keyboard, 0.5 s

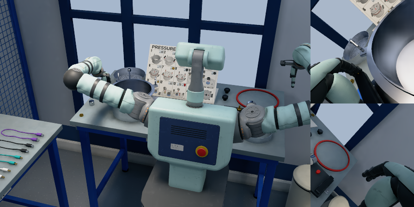R 624 779 1469, 0 100 0, 29 0 96, 81, tips 13 -10 103, 18 89 104, 3 90 105. L -280 940 1722, 1 100 0, -28 0 -96, 81, tips 13 15 101, 18 -90 104, 4 -89 105. Base. Camera 1924, -1 52 85, 100 1 0

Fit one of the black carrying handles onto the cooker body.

L> d1 f12 x3
